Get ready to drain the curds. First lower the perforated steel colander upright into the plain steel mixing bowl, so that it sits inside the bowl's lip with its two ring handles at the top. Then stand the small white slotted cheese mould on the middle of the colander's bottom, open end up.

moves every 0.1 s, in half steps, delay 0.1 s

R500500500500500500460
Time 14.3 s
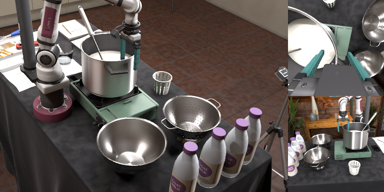C537 R501695566500600500561500421080

R501486501
R504464504
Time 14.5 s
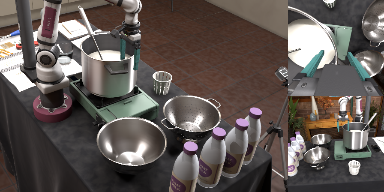C537 R501694566500600500561500421076

R518440505
R537422507499502499500
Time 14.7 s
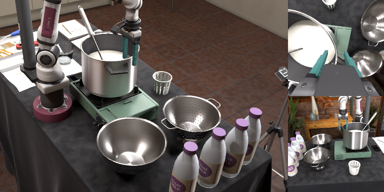C537 R501690567500600500561500421047

R565440505494504497500
R593476500490504493500
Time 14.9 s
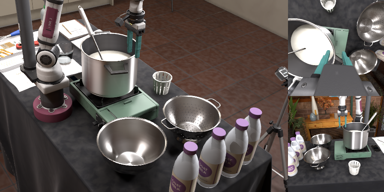C537 R506681567501600499561499420040

R609514494488506492500
R612536494486508488500
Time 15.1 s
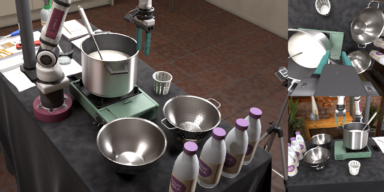C537 R516680567503600495559494420040

R606554494485508487500
R596568495485508487500
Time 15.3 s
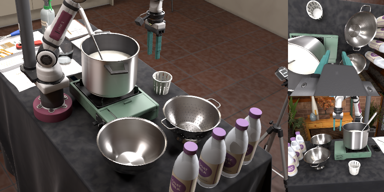C537 R528685566505599490556489418040

R584582499485508487500
R572592501485508487500
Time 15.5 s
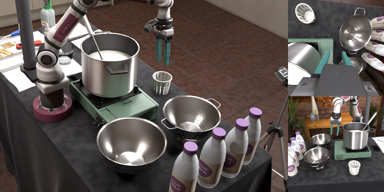C537 R537692565508598484554482417040

R562598502485508487500
R555602503485508487500
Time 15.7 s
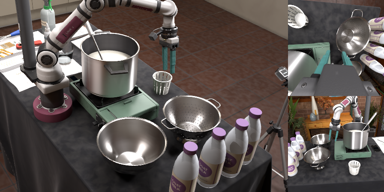C537 R544702565510597478550476417040

R544598503488506487500
R534586504490504490500
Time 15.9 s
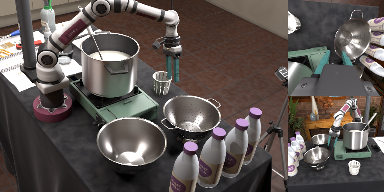C537 R549713566513595473547470417040

R524564502493504493500
R515542502
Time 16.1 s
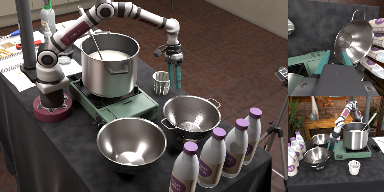C537 R552721566515594469545466417040

R510524502497500497500
R504512502
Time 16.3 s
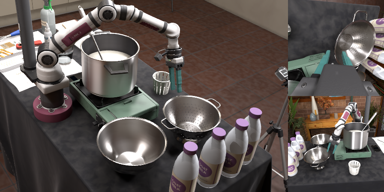C537 R553724566516593468544464417040

R501506501
R501502501
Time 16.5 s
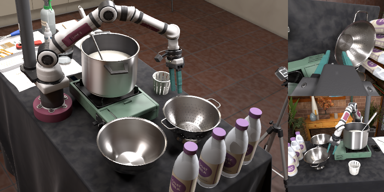C537 R554725566516593467544464418040

hold
hold
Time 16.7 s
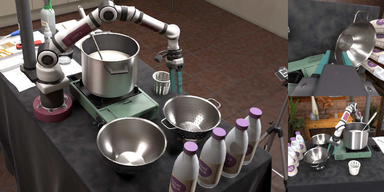C537 R554726566517593468544464418040

R501504499
R503518494
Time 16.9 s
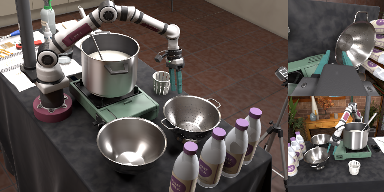C537 R554726566517593468544464418040

R506532489
R506540486
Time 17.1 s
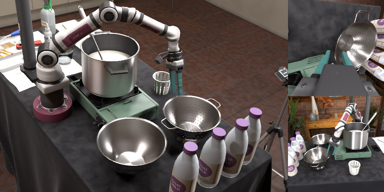C537 R554728565517593468544464418040

R508540485
R506536486
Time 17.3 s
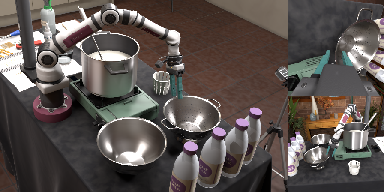C537 R555732564516593468544464418040

R506530489
R504518493
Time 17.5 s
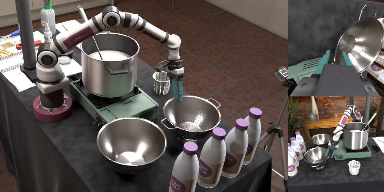C537 R556736562516593468544464418040

hold
R500500500
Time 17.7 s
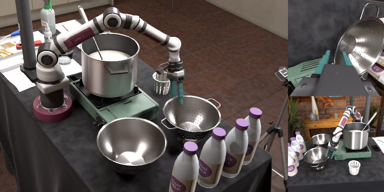C537 R556738562516593468544464418040

hold
R500500500500500500460
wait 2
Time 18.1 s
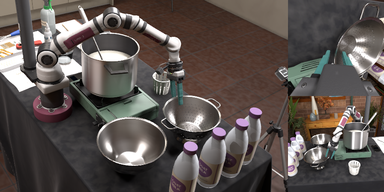C537 R556738562517593468544464418040

hold
hold
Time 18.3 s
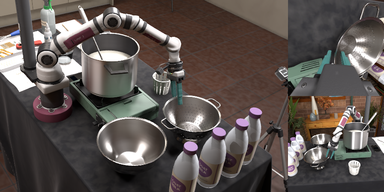C537 R556738562516593468544464418024

hold
R500496500
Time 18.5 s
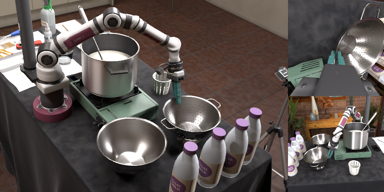C537 R556738562517593468544464418008

R500480500
R500460500
